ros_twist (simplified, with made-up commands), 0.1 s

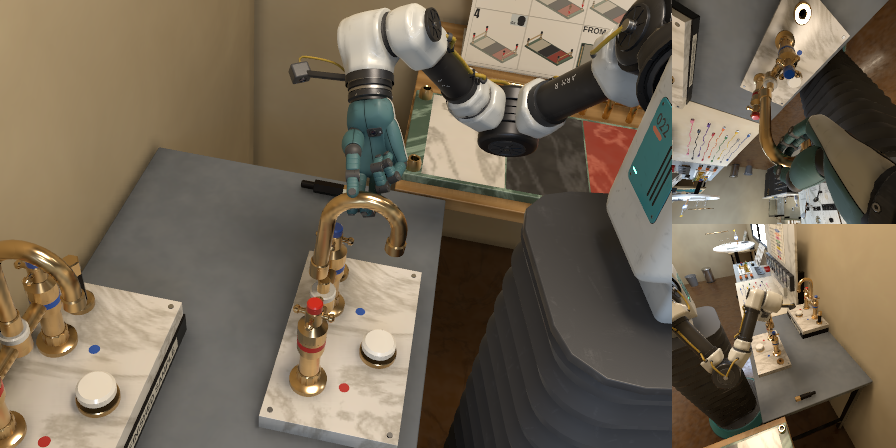R 370 -108 331, 18 98 -10, -35 -3 -94, 16, tips 12 31 124, 22 62 125, 4 63 125, -10 43 56, -22 42 51. Base. Camera 454 585 938, -7 -73 -69, -100 1 8

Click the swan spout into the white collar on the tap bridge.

twist: {linear: {x: -0.006, y: 0.001, z: -0.016}, angular: {x: -0.04, y: 0.15, z: 0.13}}
gripper: {position: 0.001}
thumb: {thumb_x: 0.000, thumb_y: 0.000, thumb_z: 0.000}
index: {index_x: 0.000, index_y: 0.000, index_z: 0.000}
middle: {middle_x: 0.000, middle_y: 0.000, middle_z: 0.000}
ring: {ring_x: 0.000, ring_y: 0.000, ring_z: 0.000}
little: {little_x: 0.000, little_y: 0.000, little_z: 0.000}
cmd_vel: {linear: {x: 0.000, y: 0.000}, angular: {z: 0.00}}
